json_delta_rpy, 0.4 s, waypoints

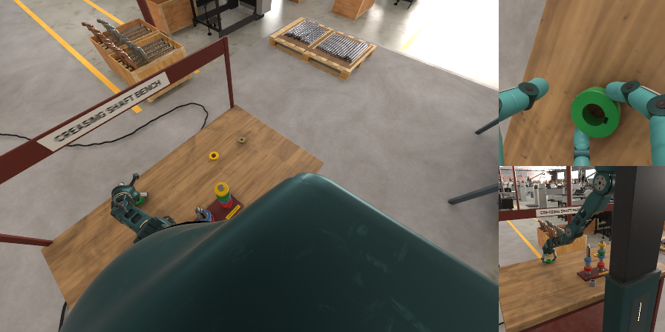R 677 65 32, 40 -8 -91, -90 15 -41, 65, tips 0 -48 153, 32 19 154, -32 19 154. Base. Camera 72 -51 852, 31 -38 -87, -78 -63 0

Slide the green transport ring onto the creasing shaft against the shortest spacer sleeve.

{"arm": {"position": {"x": -24.4, "y": -110.1, "z": 90.4}, "rotation": {"roll": 3.6, "pitch": 3.4, "yaw": -15.4}, "grip": 0.34, "thumb": {"thumb_x": 0.0, "thumb_y": 0.7, "thumb_z": -0.1}, "index": {"index_x": -12.6, "index_y": -6.8, "index_z": -3.7}, "middle": {"middle_x": 13.0, "middle_y": -7.0, "middle_z": -3.9}}}
